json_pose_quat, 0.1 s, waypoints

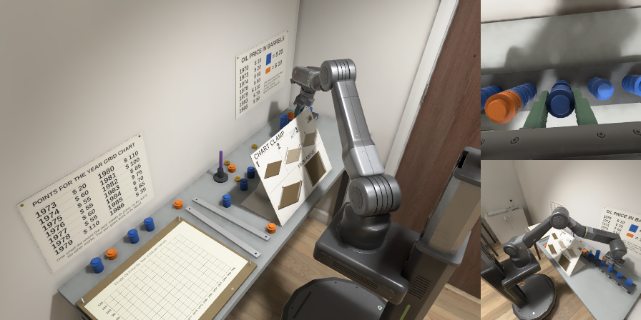R 598 -509 89, 26 1 -97, 0 -100 -1, 32. Base. Camera -81 882 1011, 46 -63 -62, -80 -60 1
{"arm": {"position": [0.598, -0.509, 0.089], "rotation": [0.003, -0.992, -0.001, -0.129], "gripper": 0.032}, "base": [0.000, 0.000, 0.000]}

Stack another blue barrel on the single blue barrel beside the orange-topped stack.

{"arm": {"position": [0.598, -0.509, 0.079], "rotation": [-0.001, -0.991, -0.004, -0.131], "gripper": 0.000}}
